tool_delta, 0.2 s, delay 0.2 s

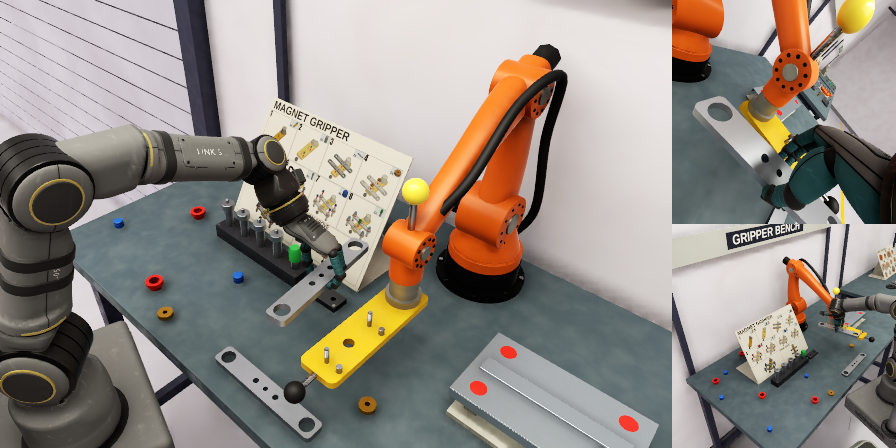R -15 593 657, 0 100 0, 82 -1 -57, 33, tips 12 16 104, 18 61 105, 4 61 105. Base. Camera 782, 1 60 80, 100 -1 0

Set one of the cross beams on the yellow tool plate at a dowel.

R497505491500500480485t501518496i500490498m500493498 B500500500
